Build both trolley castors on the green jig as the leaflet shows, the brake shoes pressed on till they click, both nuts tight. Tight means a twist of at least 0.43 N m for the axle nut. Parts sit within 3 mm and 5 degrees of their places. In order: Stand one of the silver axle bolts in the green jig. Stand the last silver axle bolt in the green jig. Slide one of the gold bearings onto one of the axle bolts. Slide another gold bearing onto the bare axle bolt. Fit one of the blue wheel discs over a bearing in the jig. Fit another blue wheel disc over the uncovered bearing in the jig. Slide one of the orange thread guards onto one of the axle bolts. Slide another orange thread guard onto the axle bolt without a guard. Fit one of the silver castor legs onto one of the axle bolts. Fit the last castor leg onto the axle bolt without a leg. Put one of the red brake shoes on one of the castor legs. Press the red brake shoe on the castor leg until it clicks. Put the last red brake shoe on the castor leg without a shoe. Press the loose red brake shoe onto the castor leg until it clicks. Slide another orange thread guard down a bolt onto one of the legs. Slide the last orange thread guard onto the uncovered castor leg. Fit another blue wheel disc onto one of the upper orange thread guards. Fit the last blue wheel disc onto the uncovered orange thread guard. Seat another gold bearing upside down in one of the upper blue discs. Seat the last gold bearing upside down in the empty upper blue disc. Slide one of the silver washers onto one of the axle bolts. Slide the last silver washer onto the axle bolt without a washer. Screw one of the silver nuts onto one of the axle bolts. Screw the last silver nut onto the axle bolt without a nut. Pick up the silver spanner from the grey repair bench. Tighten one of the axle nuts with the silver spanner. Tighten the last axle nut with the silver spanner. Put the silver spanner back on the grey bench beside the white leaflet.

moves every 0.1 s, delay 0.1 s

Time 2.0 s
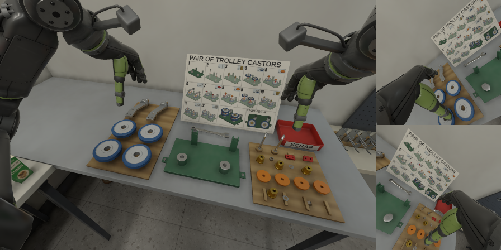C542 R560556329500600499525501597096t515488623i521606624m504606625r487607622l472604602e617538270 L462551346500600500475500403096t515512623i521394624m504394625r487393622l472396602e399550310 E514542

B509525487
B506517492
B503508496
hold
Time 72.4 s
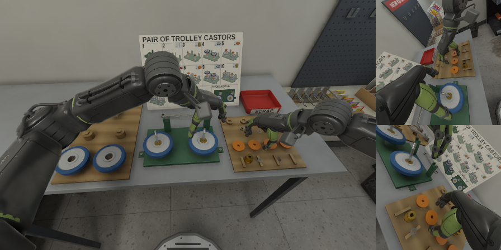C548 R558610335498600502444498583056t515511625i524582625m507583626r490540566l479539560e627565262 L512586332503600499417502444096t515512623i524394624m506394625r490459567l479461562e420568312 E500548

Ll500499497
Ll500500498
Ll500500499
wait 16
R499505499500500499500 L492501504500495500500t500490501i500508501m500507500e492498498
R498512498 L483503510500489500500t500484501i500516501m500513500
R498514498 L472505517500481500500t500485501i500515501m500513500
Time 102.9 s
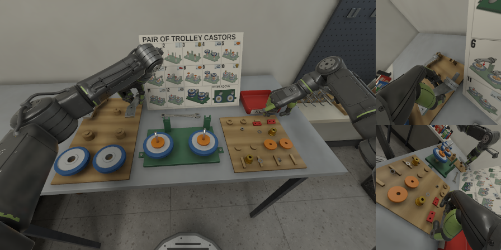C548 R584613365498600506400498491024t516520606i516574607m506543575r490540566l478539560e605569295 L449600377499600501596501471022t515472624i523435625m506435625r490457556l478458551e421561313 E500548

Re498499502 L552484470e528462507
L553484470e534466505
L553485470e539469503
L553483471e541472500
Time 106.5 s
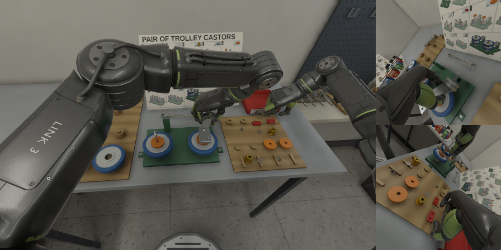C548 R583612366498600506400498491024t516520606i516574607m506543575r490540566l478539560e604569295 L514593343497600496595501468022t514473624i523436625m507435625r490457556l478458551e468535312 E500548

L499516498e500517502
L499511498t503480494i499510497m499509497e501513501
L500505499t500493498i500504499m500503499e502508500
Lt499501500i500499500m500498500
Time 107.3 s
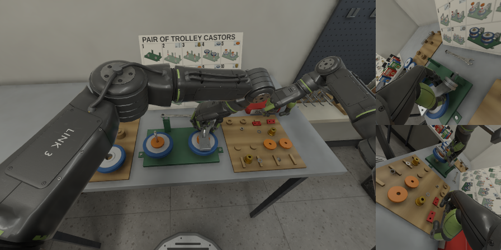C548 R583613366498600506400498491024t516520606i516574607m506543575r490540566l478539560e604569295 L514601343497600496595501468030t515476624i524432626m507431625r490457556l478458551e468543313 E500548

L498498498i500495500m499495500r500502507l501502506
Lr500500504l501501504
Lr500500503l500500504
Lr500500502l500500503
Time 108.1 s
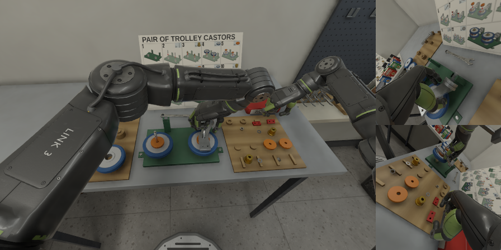C548 R583613366498600506400498491024t516520606i516574607m506543575r490540566l478539560e604569295 L513601343497600495595501468044t515483624i524423626m506424625r490459565l479461560e468543313 E500548

L499499499
L499490499
L499479499e503483497
L499470499l500500499e502472494
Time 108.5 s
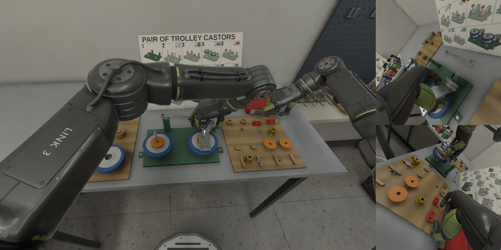C548 R583613365498600506400498491024t516520606i516574607m506543575r490540566l478539560e604569295 L514598343497600496595501468044t515482624i524423626m506424625r490460566l479462562e468542313 E500548

L498467499e502471493
L488476503l500500499e493481498
L475488508l500500499e480490503
L458498515
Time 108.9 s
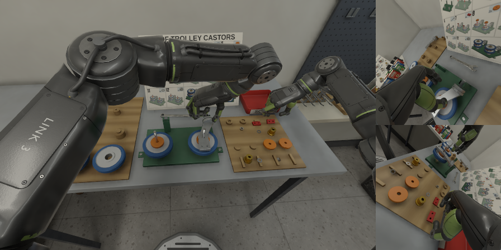C548 R583613366498600506400498491024t516520606i516574607m506543575r490540566l478539560e604569295 L510587344497600496595501468044t515482624i524423626m506424625r490460566l479462561e466531312 E500548

L444505520l500499499
L438508523501499499500e451494505
L438508522e454490500
L438507522e456493497
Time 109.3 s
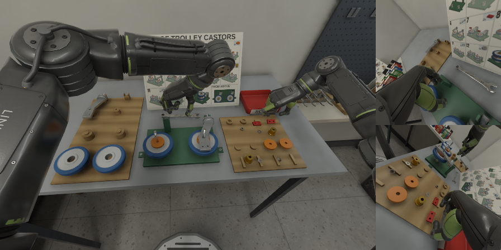C548 R583613365498600506400498491024t516520606i516574607m506543575r490540566l478539560e604569295 L487590353499600497595500469044t515482624i524423626m506424625r490460566l479461560e448529314 E500548

L438508522
L438508523501499500500
L438508523
L438508523e465506492
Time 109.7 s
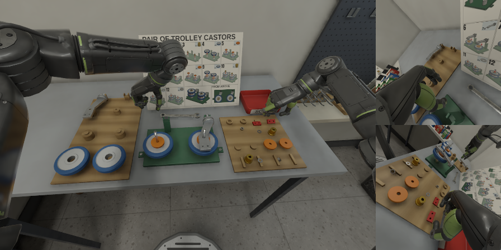C548 R584613365498600506400498491024t516520606i516574607m506543575r490540566l478539560e604569295 L461593363499600497595500470044t515482624i524423626m506424625r490460566l479461560e428528313 E500548

L437508523501500500500e469506492
L438507523502500500500e470511492
L438508523
L438509523
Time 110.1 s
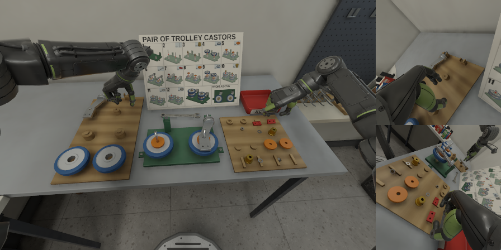C548 R584612365498600506400498491024t516520606i516574607m506543575r490540566l478539560e605569295 L434597374499600498595500470044t515482624i524423626m506424625r490460566l479461560e413531309 E500548

L438509523501499500500
L439508523502499500500e490512498
L443508521e495512500
L457509516
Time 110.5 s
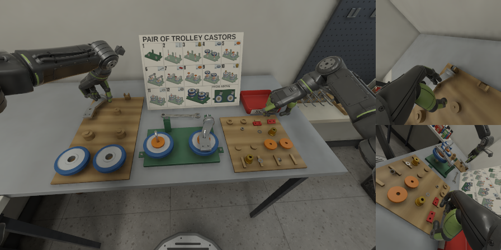C548 R584612365498600506400498491024t516520606i516574607m506543575r490540566l478539560e605569295 L408601384500600499596500471044t515482624i524423626m506424625r490460566l479461560e405537306 E500548

L474511509
L489507504
hold
hold
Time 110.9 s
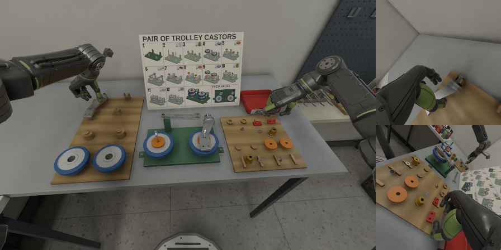C548 R584612365498600506400498491024t516520606i516574607m506543575r490540566l478539560e605569295 L398605388500600499596500471044t515482624i524423626m506423625r490460566l479461560e405541307 E500548

hold
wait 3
L501499499
hold
hold
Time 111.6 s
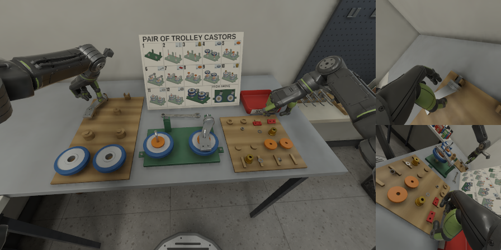C548 R584612365498600506400498491024t516520606i516574607m506543575r490540566l478539560e605569295 L398605388500600500596500471044t515482624i524423626m506423625r490460566l479461560e405541307 E500548

hold
L500505498500499500500
L500512498
L499514498
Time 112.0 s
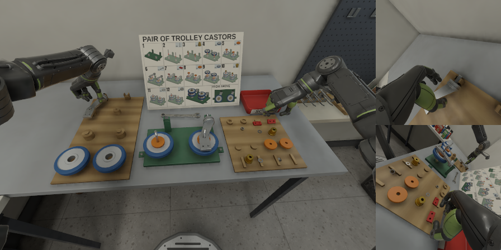C548 R584612365498600506400498491024t516520606i516574607m506543575r490540566l478539560e605569295 L398607388500600499596500472044t515482624i524423626m506423625r490460566l479461560e405542307 E500548

L499511498
L499506498
hold
L500499499
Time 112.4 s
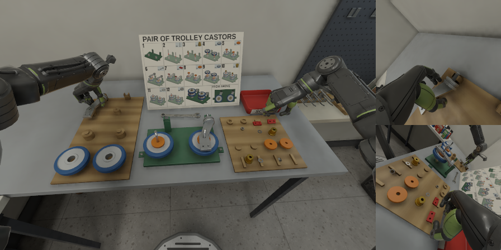C548 R584612365498600506400498491024t516520606i516574607m506543575r490540566l478539560e605569295 L398611388500600499596500472044t515482624i524423626m506423625r490460566l479461560e405545307 E500548

Lt500495500i500506500m500505500
hold
Li500506500m500505500
Lt500496500i500506500m500505500
Lt500496500i500506500m500505500
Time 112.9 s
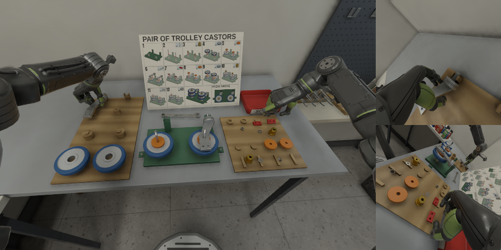C548 R584612365498600506400498491024t516520606i516574607m506543575r490540566l478539560e605569295 L398611388499600499596500472034t515478624i524429626m506428625r490460566l479461560e405545307 E500548

Lt500496500i500506500m500505500
Lt500496500i500502500m500505500
Lt500499500m500505500
Lt501491498i499507498m500504498r500500499l500500499
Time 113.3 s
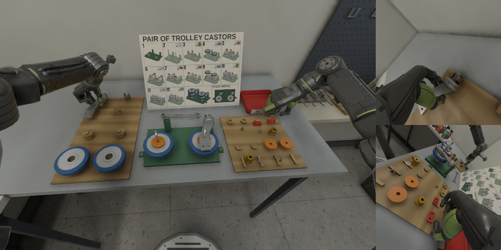C548 R584612365498600506400498491024t516520606i516574607m506543575r490540566l478539560e605569295 L398611388499600500596500472025t515475625i524434626m506435626r490460566l479461560e405545307 E500548

Lt502481494i498512496m500508496r500500497l500500497
Lt503473490i498515495m499512494l501500497
Lt503474491r500500497
Lt503474491i498516495r500500497l501499498
Lm500512495l501500498
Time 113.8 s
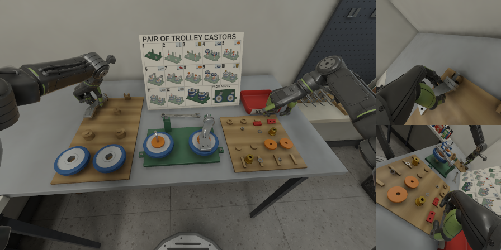C548 R584612365498600506400498491024t516520606i516574607m506543575r490540566l478539560e605569295 L398611388499600500596500472022t515472624i524436626m506435625r490460562l479461556e405545307 E500548

Lr500500497l500500498
L500497499
L500490499r500499497l500500498
L502482497
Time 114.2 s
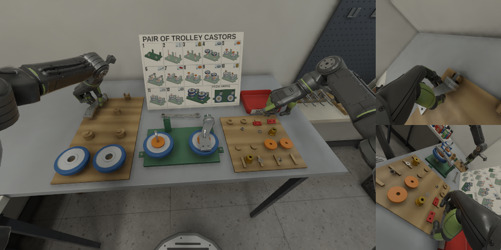C548 R584612365498600506400498491024t516520606i516574607m506543575r490540566l478539560e605569295 L398611388500600499596500472022t515473624i524436626m506435625r490460559l479460554e405545307 E500548

L513479490r500499498l500499498
L527480482e497481495
L541480474
L549481468r500499499l500499499
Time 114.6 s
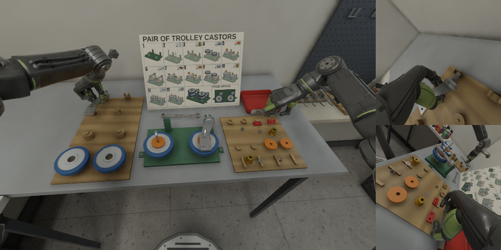C548 R584612365498600506400498491024t516520606i516574607m506543575r490540566l478539560e605569295 L406604383499600500596501472022t515473624i524436626m506435625r490459557l478459552e404539305 E500548

L553482465
L553482465e509486502
L554482466r499498499e514485504
L554483466499501500500e518486506
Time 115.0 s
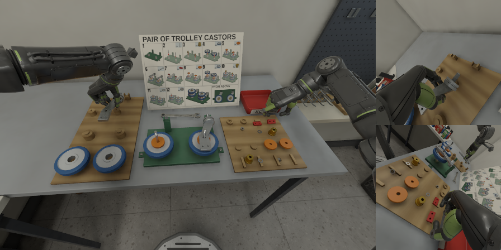C548 R584613365498600506400498491024t516520606i516574607m506543575r490540566l478539560e605569295 L429597369499600500596501471022t515473624i524436626m506435625r490458556l478458551e404532304 E500548

L554482466e521488507
L553482466e526487508
L553483466e533478506
L553482466e540468502
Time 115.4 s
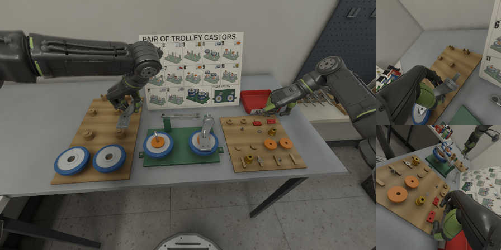C548 R584613365498600506400498491024t516520606i516574607m506543575r490540566l478539560e605569295 L452590355498600500596502470022t515473624i524436626m506435625r489457556l478458551e412526307 E500548

L551483467499501499500e543469500
L547485469e542474498
L535493477e532485499
L521500485
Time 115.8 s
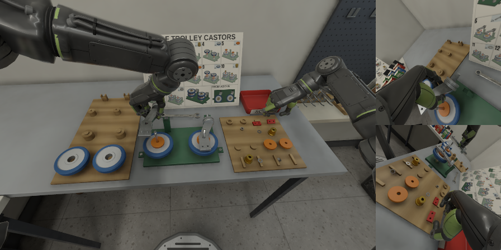C548 R584613365498600506400498491024t516520606i516574607m506543575r490540566l478539560e604569295 L472584342499600500595502469022t515473624i524436626m506435625r489457556l478458551e429514307 E500548

L509503493
L502503497
L499501499
L499500499
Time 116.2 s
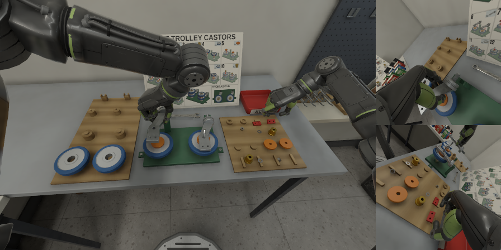C548 R584613366498600506400498491024t516520606i516574607m506543575r490540566l478539560e604569295 L476586339499600500595501469022t515473624i524436626m506435625r489457556l478458551e434513307 E500548

hold
L500499499
hold
hold
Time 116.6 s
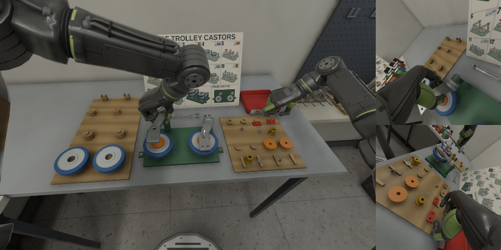C548 R584613365498600506400498491024t516520606i516574607m506543575r490540566l478539560e604569295 L477586339499600500595501469022t515473624i524436626m506435625r489457556l478458551e434513307 E500548

hold
hold
hold
L497498498
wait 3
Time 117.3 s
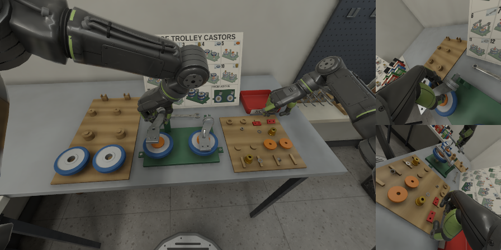C548 R584613365498600506400498491024t516520606i516574607m506543575r490540566l478539560e604569295 L476587339499600500595501469022t515473624i524436626m506435625r489457556l478458551e433513307 E500548

L500497500500498500500
L500498501500496500500
L499500501
L499502500
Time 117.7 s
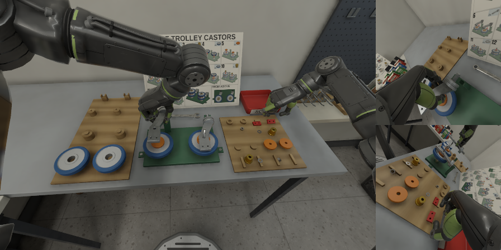C548 R584613365498600506400498491024t516520606i516574607m506543575r490540566l478539560e604569295 L476586340499600500596501473022t515473624i524436626m506435625r489457556l478458551e434513308 E500548

L499503499
L499503498t504473491m499511496
L499501498
L499499499501500500500
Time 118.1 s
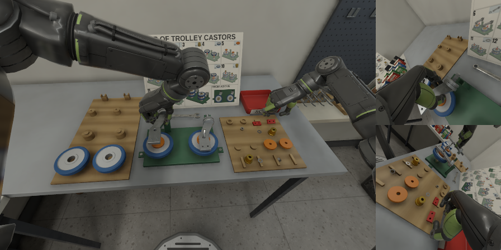C548 R584613365498600506400498491024t516520606i516574607m506543575r490540566l478539560e604569295 L476588340499600499596501473022t515473624i524436626m506435625r489457556l478458551e434515308 E500548

hold
hold
L499505499
L499513499
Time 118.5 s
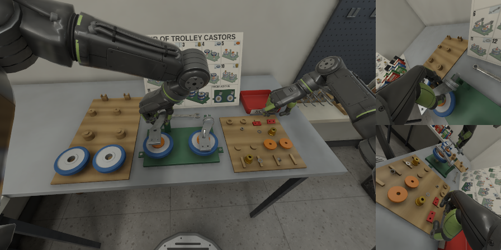C548 R584613365498600506400498491024t516520606i516574607m506543575r490540566l478539560e604569295 L476589340499600500596501473022t515473624i524436626m506435625r489457556l478458551e435515308 E500548

L500520498
L500521498
L500517499500500500500
L499511499t503480494i498512497m500509497
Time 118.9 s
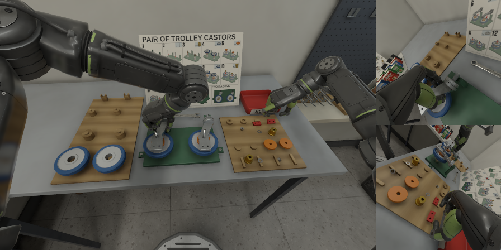C548 R584613365498600506400498491024t516520606i516574607m506543575r490540566l478539560e604569295 L476598340499600500596501473022t515473624i524436626m506435625r489457556l478458551e436519310 E500548

L499504499t501493498i499504499m500503499
Lt500501500i500499500m500499500
Lt500503500i500497500m500497500
Lt500504500i500495500m500495500
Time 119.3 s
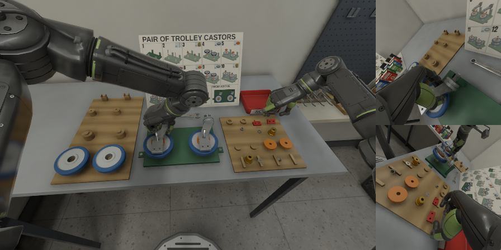C548 R584613365498600506400498491024t516520606i516574607m506543575r490540566l478539560e604569295 L477600340499600500596501473026t515475624i524434626m506434626r489457556l478458551e436521311 E500548

Lt500510500i500488499m500489499r500502504l501502504
Lt500508500i500491499m500492500r500501503l500501503
Lt500504500r500502506l501502505
Lr500501504l500500504
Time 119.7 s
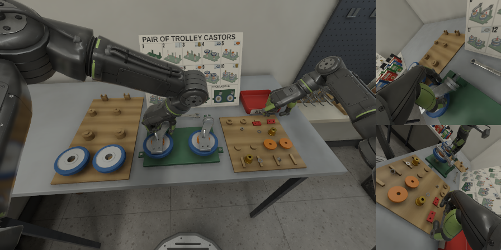C548 R584613366498600506400498491024t516520606i516574607m506543575r490540566l478539560e604569295 L476600340499600500596501473045t515483624i524424625m506424625r490458559l478460554e436521311 E500548

Lr500500504l500500504
Li500501500r500500502l501500503
Lr500500502l501500503
Lr500500502l501500503
Lr500500502l501500504
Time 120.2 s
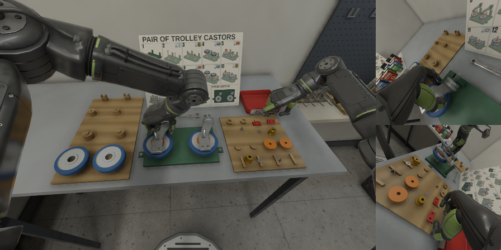C548 R584613366498600506400498491024t516520606i516574607m506543575r490540566l478539560e604569295 L476600340499600500596501473044t515483624i524424625m506424626r490459564l479461559e436521311 E500548

Lr500501501
L498500498l500500502
L498493499l500500501
L499484499e500491496
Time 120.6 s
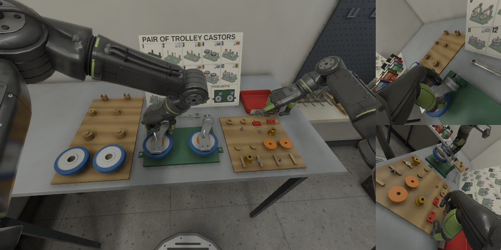C548 R584613366498600506400498491024t516520606i516574607m506543575r490540566l478539560e604569295 L476599340499600500596501473044t515483624i524424625m506424626r490460566l479461561e436521311 E500548

L499474499l500500499e499485493
L499469498l500500498e498484492
L499473499e498488494
L499480499e500492496
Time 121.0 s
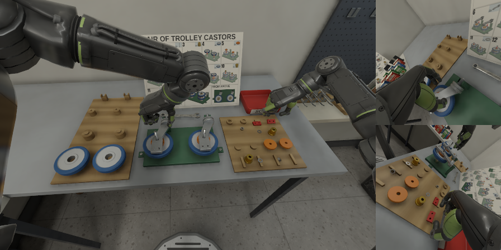C548 R584612366498600506400498491024t516520606i516574607m506543575r490540566l478539560e604569295 L476588340499600500596501473044t515483624i524424625m506424626r490460566l479461560e435515309 E500548

L499489500
hold
hold
hold
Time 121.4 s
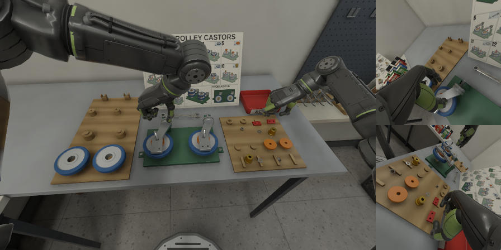C548 R584613366498600506400498491024t516520606i516574607m506543575r490540566l478539560e604569295 L476585340499600500596501473044t515483624i524424625m506424626r490460566l479461560e434513307 E500548

Lt500501500i500497500
Lt500513501i500483499m500491500r500500506l500500501
Lt500533497i499469495m500475497r499490529l501500515
Lt500545486i497456484m499458489r495454547l497480540
Lt500537482m498462486r498425534l492438538
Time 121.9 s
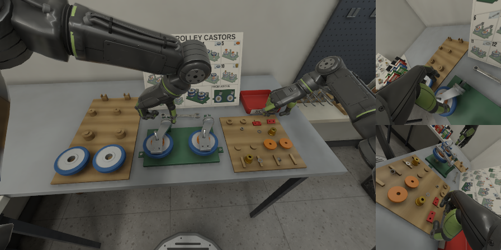C548 R584613366498600506400498491024t516520606i516574607m506543575r490540566l478539560e604569295 L476585340499600500596501473090t515507624i524399622m506405624r489456588l479462571e434513307 E500548

Lt499521485i498480488r499428508l489418506
Lt500507493i499492495m499487492l495442486
Lt501503497r501485494l499475481
Lt501501499r500491495l500492491
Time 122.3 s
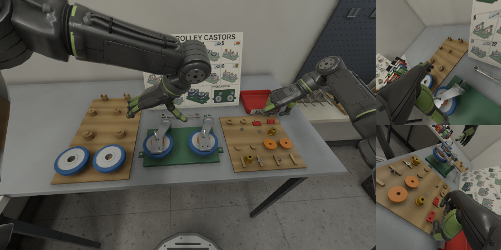C548 R584613366498600506400498491024t516520606i516574607m506543575r490540566l478539560e604569295 L476585340499600500596501473096t515536607i521371608m504372610r487377609l469380590e434513307 E500548

R499501498503500500500 L496500497500503500500t500493507i500512510m500512510r500507508l502510509
R499506498506501500500 L489502495500509500500t500488510m500512510r500509508
R499510498508502500500 L479505492500517500500t500488509i500514510m500513510r500512509l502505505
R498513497508501500500 L469507489500525500500t500491505i500507504m500506503l500501501
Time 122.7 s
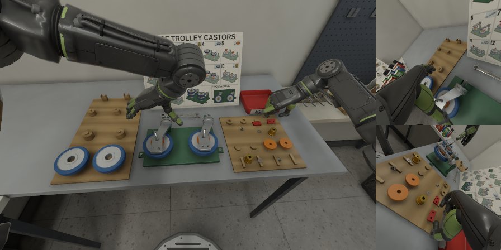C548 R584615366498599512400499492024t516520606i516574607m506543575r490540566l478539560e606570293 L473586339499600500593501464096t515527614i521381617m504381618r488381614l472390598e432512307 E500548

R499514497506501500500 L463509487500530500500t500495503i500504502m500504502
R499513499 L462509486500532499500t500497502i500501500m500501500l500501501e444502477
R499509499501500500500t500504500i500495500 L462510489500532499500t500504497i500503501m500502501e443507472
R499504499 L462510495500532500500t500506496i501500500m500500501e440514467
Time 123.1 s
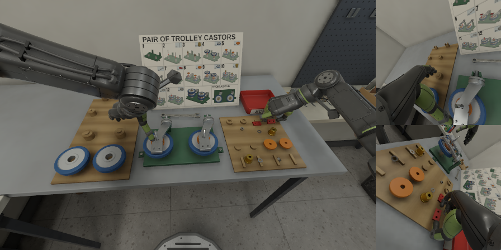C548 R584621366498598519400499493023t516520606i516574607m506543575r490540566l478539560e609574288 L458590334499600500568501427096t515520619i521387620m504386621r488386617l472389597e410513300 E500548

Rt501504500i501495500 L463510500500532500500t500499500i500498499m500499500e438528463
Rt501503500i501495500 L463509504500532500500t500495503i500499500m500501500e437539456
L462510503501532500500t500499501m500501500e441548448
Rt500499499i500499499m500500499r500500499l500500499 L461510497501532500500t500499500i500499500e450552441
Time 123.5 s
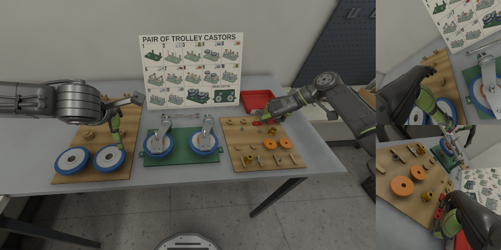C548 R584621366498598519400499493016t517524607i517568608m506543575r490540566l478539560e609575288 L442595335499600500526501404096t515521619i521387620m504387621r488386617l472389597e384523283 E500548

Rt500502499i500497499m500500497r500500497l501500498 L462510487500531500500t500496501i500502501m500501500e460547434
Rl501500497 L463509479500531500500t500498501i500500499m500499500
Rt500505499i501496499m500500497r500500497 L465509473501531500500t500495502i500502501m499500500
Ri501495499m500500497r500500497l501500497 L467508471501530501500t500501500i500499500m500499500
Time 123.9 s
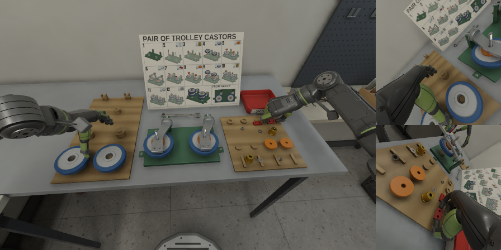C548 R584621366498598519400499493016t517524606i517568608m506543572r490540564l479539558e610575289 L427599329500600500479500402096t515519619i521388620m504387621r488386617l472389597e367543256 E500548

Ri501494498m500500497r500500497 L467509472501529501500e498528448
Rt500504499m500500497r500500497l501500498 L466509480500529501500e501518462
Rm500500497r500500497l500500498 L468508487500527501500
L477505492500521500500
